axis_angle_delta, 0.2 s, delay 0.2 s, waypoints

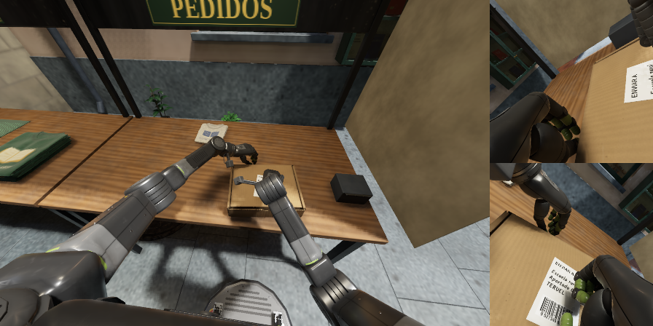R 479 -34 904, 14 -1 -99, 98 -15 14, 7, tips 16 17 107, 20 35 72, 6 43 74, -10 40 66, -21 39 60. L 640 39 881, 17 -31 -94, -47 81 -35, 3, tips 15 -38 124, 21 -56 125, 4 -56 125, -13 -57 122, -27 -58 109. Base. Camera 74 10 1463, 69 8 -72, 11 -99 0

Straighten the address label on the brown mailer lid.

right position: -1.0 0.1 0.0; rotation: 0.71 0.70 -0.02 0.6; gripper: 0.7; thumb: 0.0 0.0 0.0; index: 0.0 0.1 0.1; middle: 0.0 0.0 -0.1; ring: 0.0 0.0 0.0; little: 0.0 0.0 0.0
left position: 0.5 -0.7 0.2; gripper: 0.3; thumb: 0.1 0.0 0.0; index: 0.0 0.0 0.0; middle: 0.0 0.0 0.0; ring: 0.0 0.0 0.0; little: 0.0 0.0 0.0
base: 0.0 0.0 0.0
